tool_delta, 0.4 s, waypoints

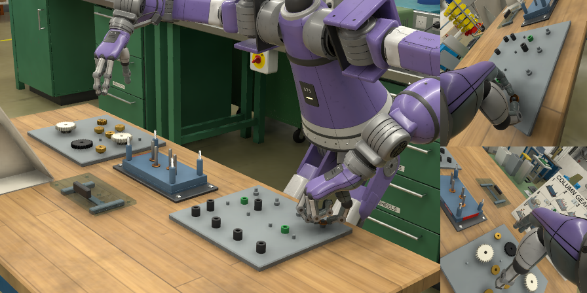R -264 500 1814, -1 100 0, -43 0 -90, 96, tips 15 -12 123, 24 106 124, 6 106 125, -10 41 66. L 208 646 1309, 0 100 0, 100 0 -1, 6, tips 18 -31 106, 19 -61 108, 7 -43 65, -10 -42 57. Base. Camera 662, 0 34 94, 100 -1 0

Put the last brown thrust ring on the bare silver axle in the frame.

R488520516500501498477t500518501i500483502m500486500r500500500 L500500483500500500494t500498498i501505498m500499499r500499499 B500500500
